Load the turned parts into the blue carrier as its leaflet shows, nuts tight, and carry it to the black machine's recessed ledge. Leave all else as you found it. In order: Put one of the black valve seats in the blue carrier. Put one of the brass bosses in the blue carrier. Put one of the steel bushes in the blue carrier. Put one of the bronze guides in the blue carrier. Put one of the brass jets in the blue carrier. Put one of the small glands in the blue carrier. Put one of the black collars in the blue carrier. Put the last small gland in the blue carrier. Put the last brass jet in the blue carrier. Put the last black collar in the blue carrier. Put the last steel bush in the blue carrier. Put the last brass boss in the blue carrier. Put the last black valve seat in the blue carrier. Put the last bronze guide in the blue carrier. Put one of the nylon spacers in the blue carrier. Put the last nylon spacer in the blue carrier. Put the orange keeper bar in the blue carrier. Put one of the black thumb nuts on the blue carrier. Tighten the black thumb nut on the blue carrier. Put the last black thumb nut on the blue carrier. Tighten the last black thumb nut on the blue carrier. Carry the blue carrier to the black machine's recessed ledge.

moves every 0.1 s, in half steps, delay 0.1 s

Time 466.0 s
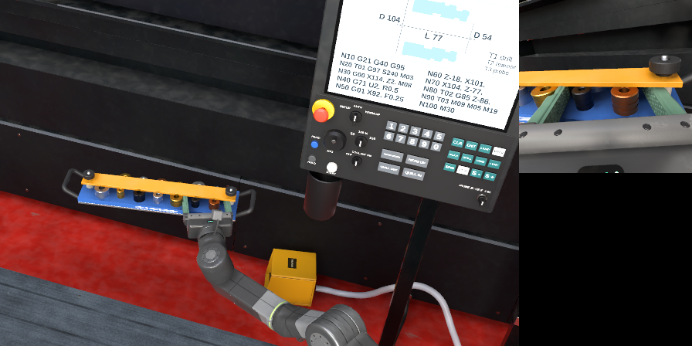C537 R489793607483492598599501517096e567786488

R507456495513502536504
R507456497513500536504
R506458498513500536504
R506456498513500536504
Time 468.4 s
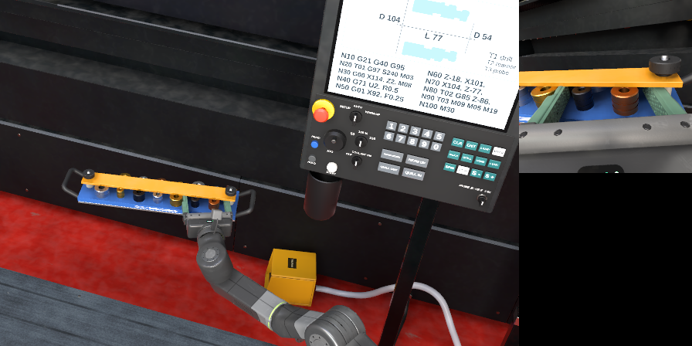C537 R489793607484492598599501517096e567786488

R506458493513500536504
R505458496513500536504
R506456498513500536504
R507456497513500536504
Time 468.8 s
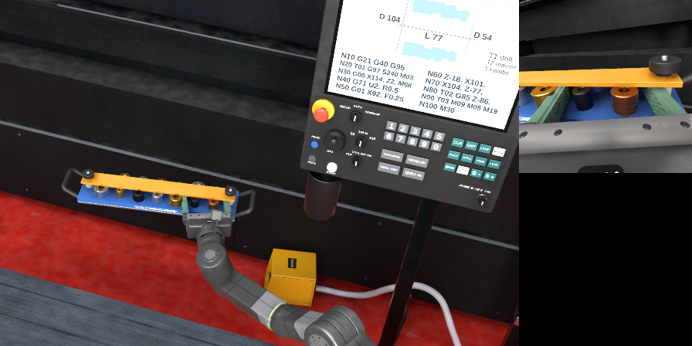C537 R489793607483492598599501517096e567786488

R507456497512502536504
R506456498512502536504
R507458495513502536504
R506458493513500536504
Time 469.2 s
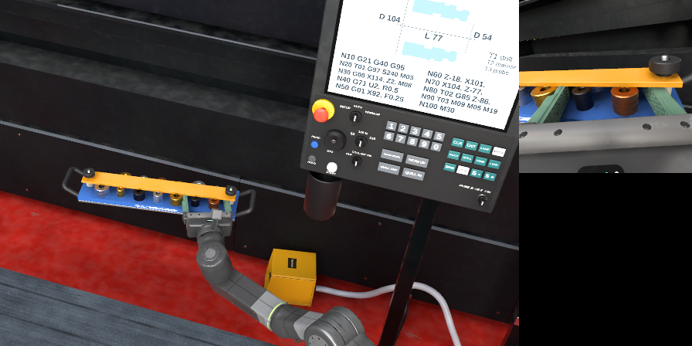C537 R490793607484492598599502516096e567787488

R505458496513500536504
R506456498513500536504
R507458497512500536504
R507458495511500534504
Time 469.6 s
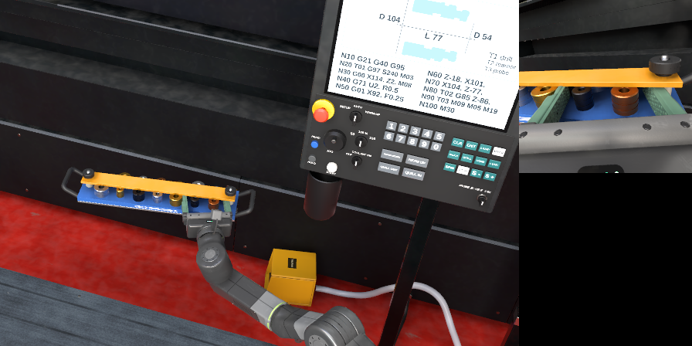C537 R489793607483492598599501517096e567787488

R505456496513502536504
R505458496513502536504
R507458495513500536504
R507456497513500536504
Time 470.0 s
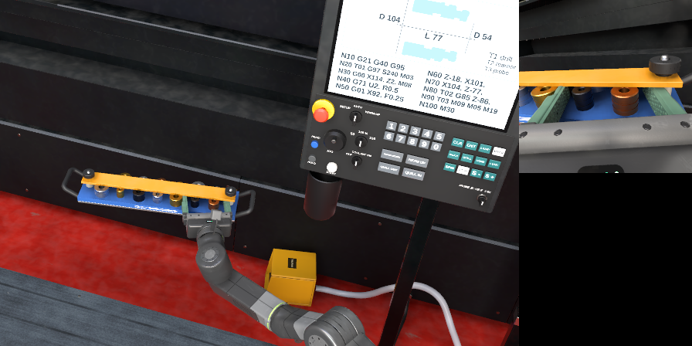C537 R489793606484492598599501517096e567787488

R506456498512500536504
R507458497512502536504
R505458496513502536504
R505456496513500536504
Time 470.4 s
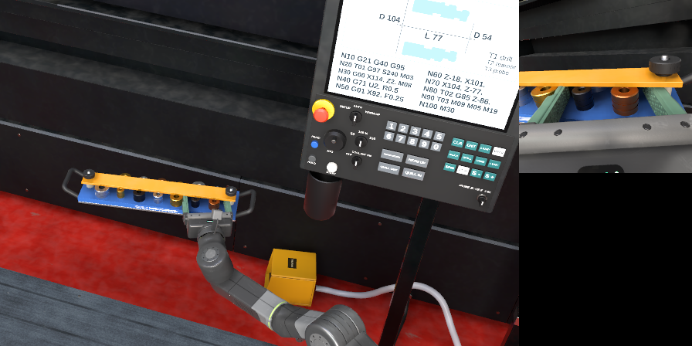C537 R490793607484492598599501517097e567786488

R507458495513500536504
R506456498513500536504
R506458498512502536504
R507458495512502536504
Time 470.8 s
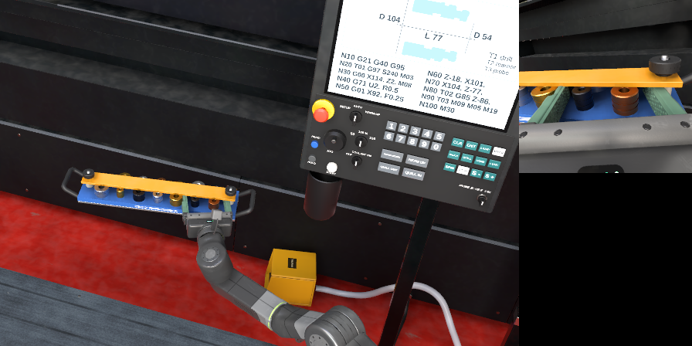C537 R489793607483492598599501517096e567787488

R507456495513500536504
R505456496513500536504
R506458498513500536504
R507458495513500536504
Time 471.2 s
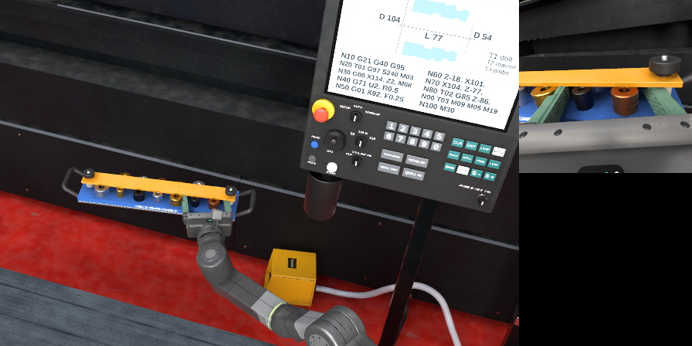C537 R489793607484492598599502517097e567786488

R507458495513500534504
R506456498513502536504
R506458498512502536504
R507460495512500536504
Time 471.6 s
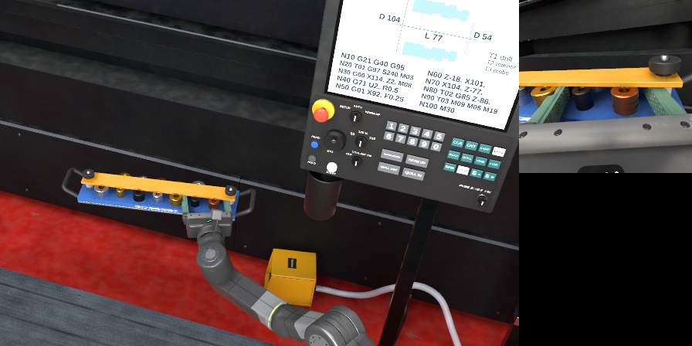C537 R489793607484492598599501517096e567787488

R505456496513500536504
R504454499513500536504
R507458497512502536504
R507458495513502536504
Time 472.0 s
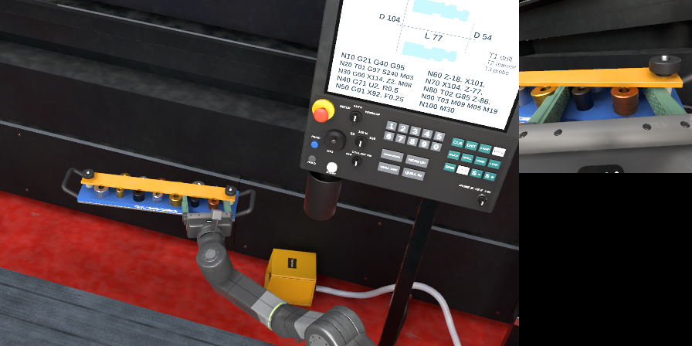C537 R489793607483492598599501517096e567786488

R505456496513500536504
R505458496513500536504
R507456495513500536504
R507458497512502536504
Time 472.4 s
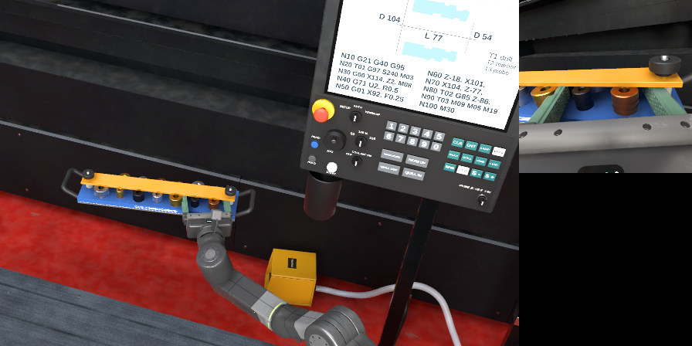C537 R489793607483492598599501517097e567786488

R507458497512500536504
R505458496513500536504
R505456496513500536504
R506456498512502536504
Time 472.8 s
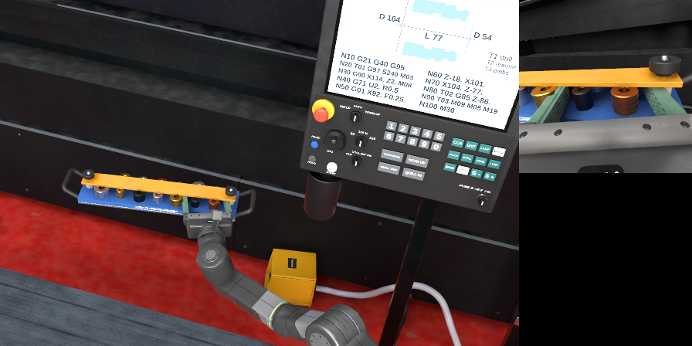C537 R489793607483492598598501517097e567786488

R507456497512502536504
R507458495513500536504
R505458496513500536504
R504458499513500536504
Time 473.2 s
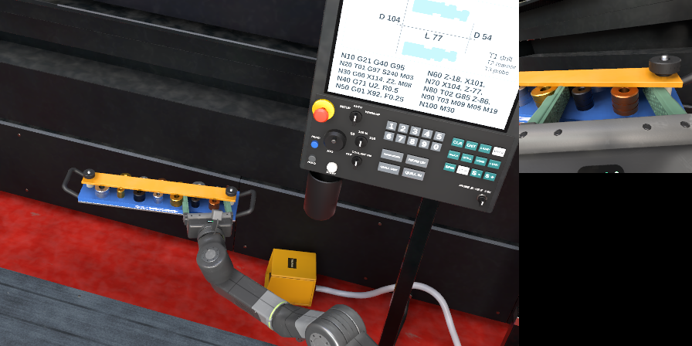C537 R490793606483492598599501517097e567785488

R506458498513502536504
R507456495513502536504
R506458493512500536504
R506458493512500536504
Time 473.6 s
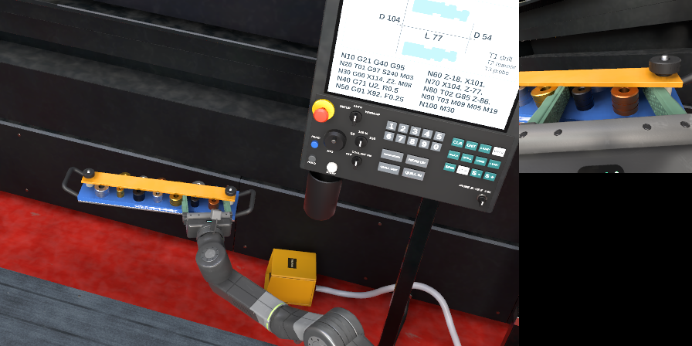C537 R489793607484492598599501516097e566788488

R507456497513500536504
R507458497513500536504
R507458497513500534504
R505456496513502534504
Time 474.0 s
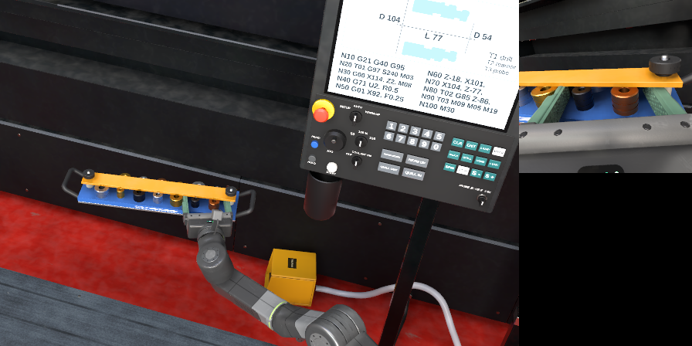C537 R490793606483492598598501517097e567786488

R506456498512502536504
R505458496512500538504
R507456495513500536504
R505456496513500536504
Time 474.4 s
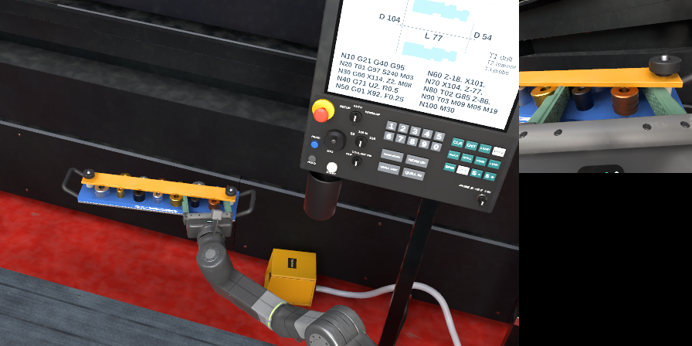C537 R489793606483492598599502517097e567786488

R506458498513502536504
R506458498513502536504
R507458495512500536504
R507456495512500536504
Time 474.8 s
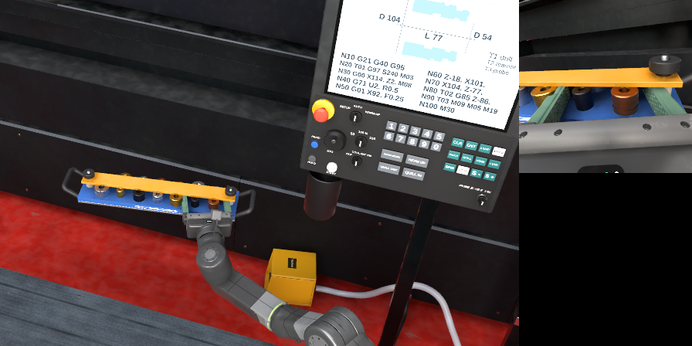C537 R489793607484492598599501517097e567787488

R506454498513500536504
R506458498513502536504
R506460498513502536504
R505458496513500536504
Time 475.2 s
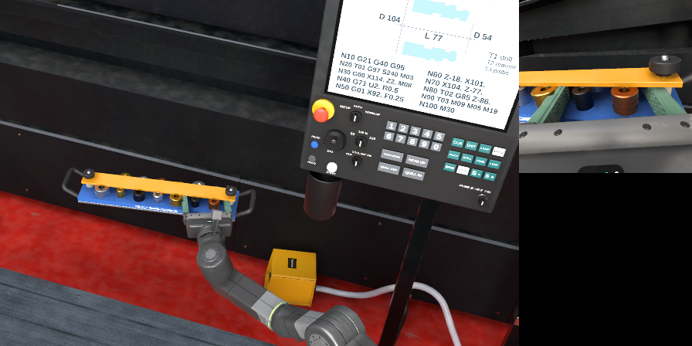C537 R490793607484492598599501517097e567786488

R507458495513500536504
R507456495511500534504
R507456497512500536504
R505456496513500536504
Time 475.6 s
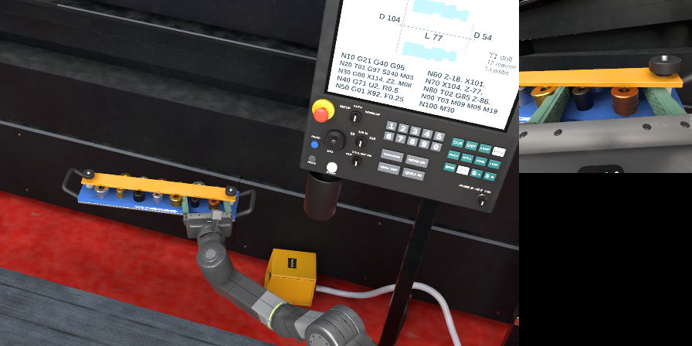C537 R490793606483492598599501517097e567786488

R506456498513502536504
R506458498513502536504
R505454496513502536504
R507448495512500536504e494542507
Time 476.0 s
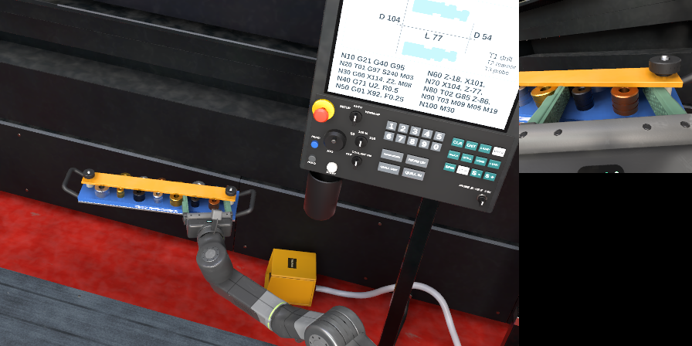C537 R489793607484492598599501517097e567787488

R506448493512500536504e496536506
R507452495513500536504
R506458498513500536504
R506462498513500536504
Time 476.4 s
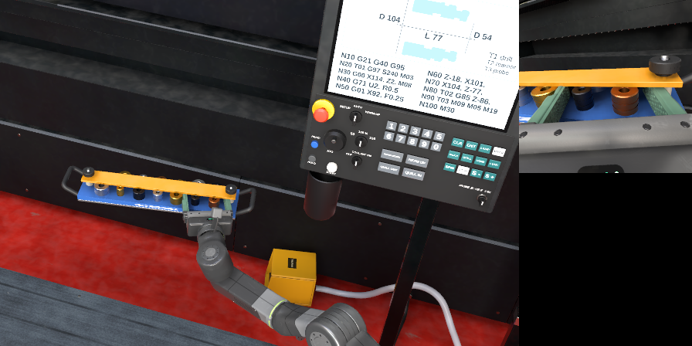C537 R489791606483492598599501517097e567784488

R506458498513502536504
R506456498512502536504
R507456495512500536504
R507456495513500536504
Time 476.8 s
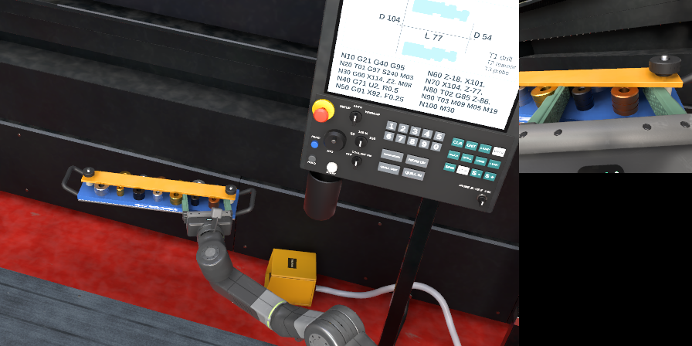C537 R489792607484492598599501517097e567786488

R505456496513500536504
R506460498513502536504
R506458498513502534504
R507456495512500536504
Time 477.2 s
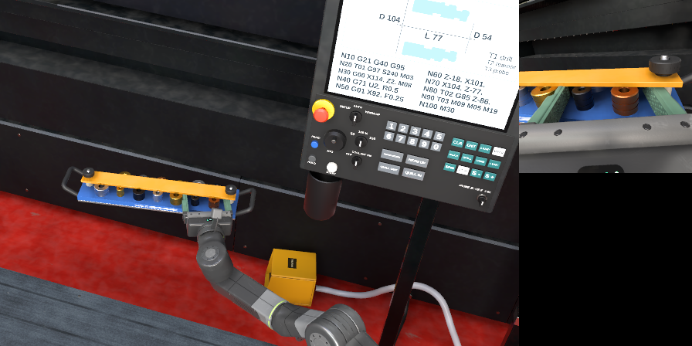C537 R489792607483492598599501517097e567785488

R507456495513500536504
R505454496513500536504
R506460498512502536504
R506458498512500536504
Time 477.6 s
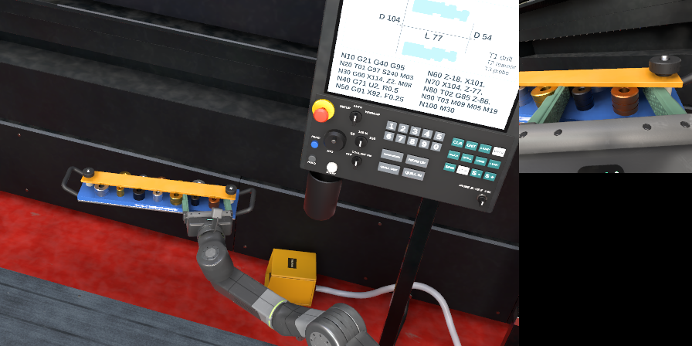C537 R489792606483492598599501517097e567785488

R505456496513500536504
R507456495513500536504
R505456496513502536504
R506456498513502536504
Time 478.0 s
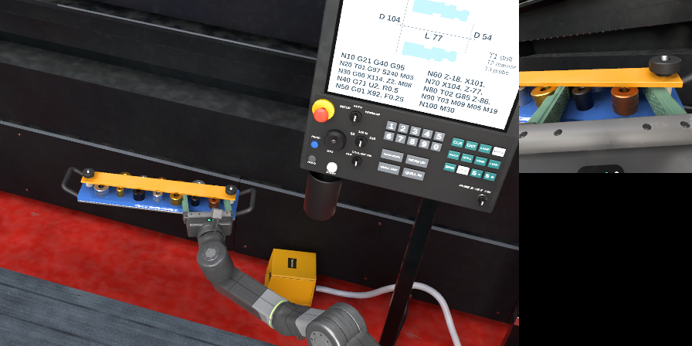C537 R490792606483492598598501517097e567784488

R506458498513500536504
R507458495513500536504
R507458495512500536504
R507456497512502536504
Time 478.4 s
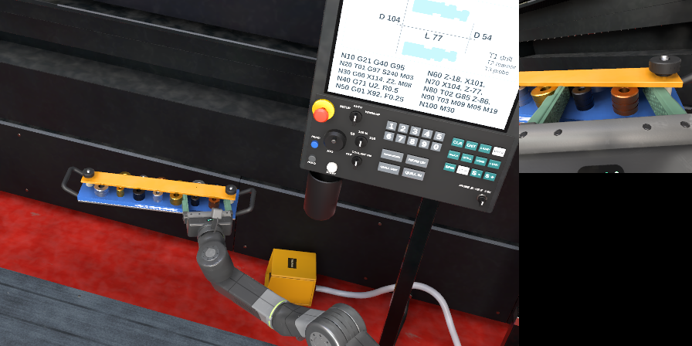C537 R490792606483492598599501517097e567785488

R506456498513502536504
R506458498513500536504
R505458496513500536504
R505456496512500536504
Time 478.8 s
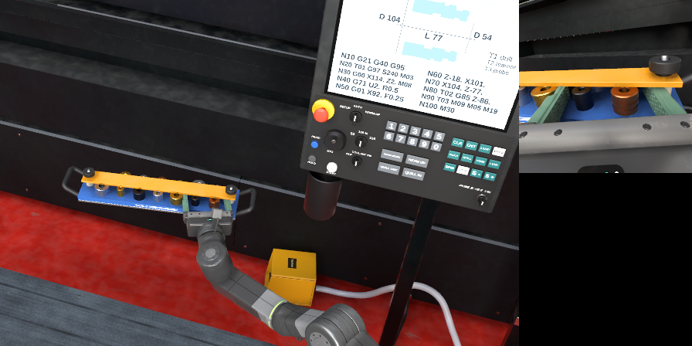C537 R490792607483492598599501517097e567785488

R507456495512502536504
R507458495513500536504
R506458498513500536504
R506456498513500536504
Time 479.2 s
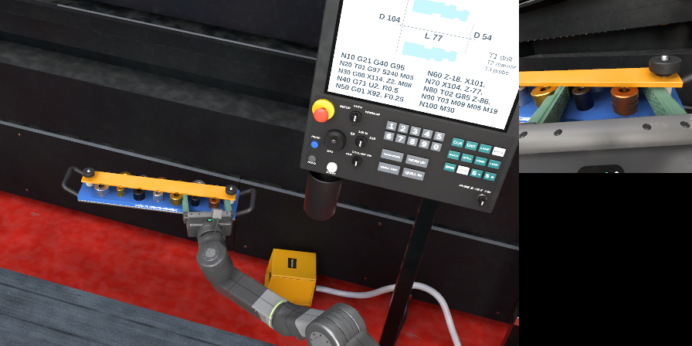C537 R490792606483492598598501517097e567784488

R506456498513502536504
R505456496513502536504
R507458495512500536504
R507458495512500536504
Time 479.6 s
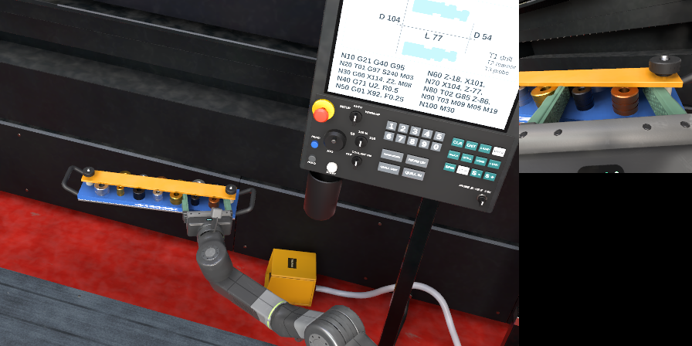C537 R489792607484491598599501517097e567786488

R506456498513500536504
R506458498513502536504
R507458495513502534504
R506458493512500536504
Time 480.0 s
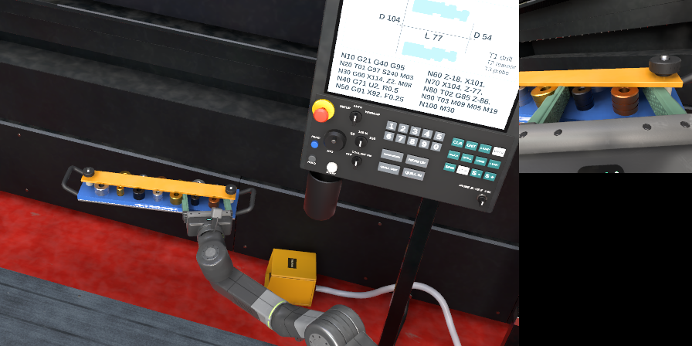C537 R489792607484492598599501517097e567786488

R507456495512500536504
R506456498513500536504
R506458498513502536504
R505458496513500536504 B500498500
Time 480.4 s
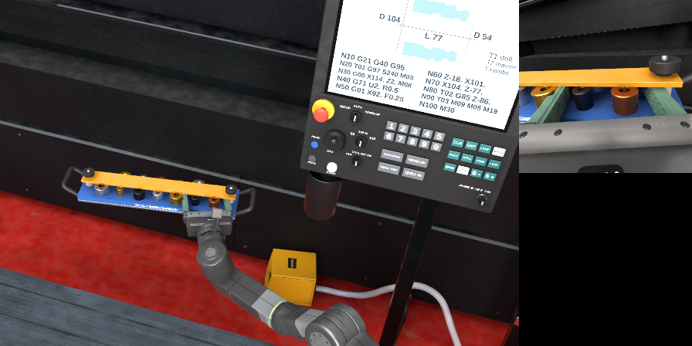C537 R490792607483492598599501517097e567785488

R507456495513500536504 B501497500
R507456497513500536504 B502496500
R508458499512502536504 B502496500
R506460498512502536504 B502495500
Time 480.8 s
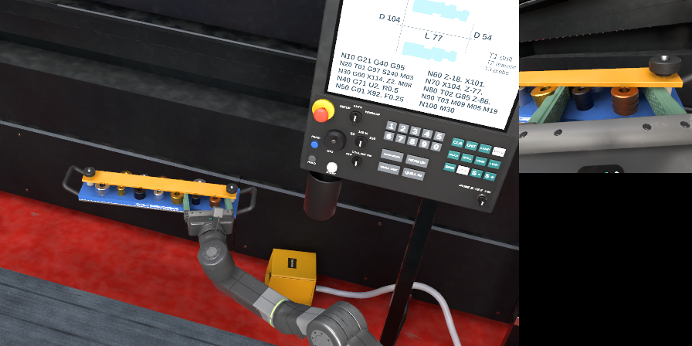C537 R490792608483492598598501517097e568784489

R505456496513502536504 B502494500
R505456496513500536504 B503493500
R507456495513500536504 B503493500
R506458498513500536504 B503492500
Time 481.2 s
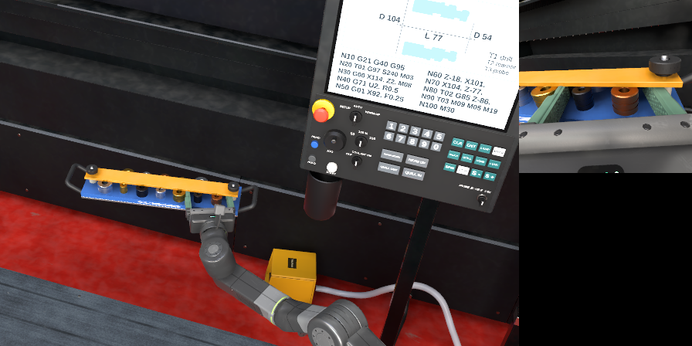C537 R491792610483492598599501517097e568785492

R506458498512500536504 B504491500
R507458497512500536504 B504491500
R507456495513502536504 B504491500
R505456496513502536504 B504491500
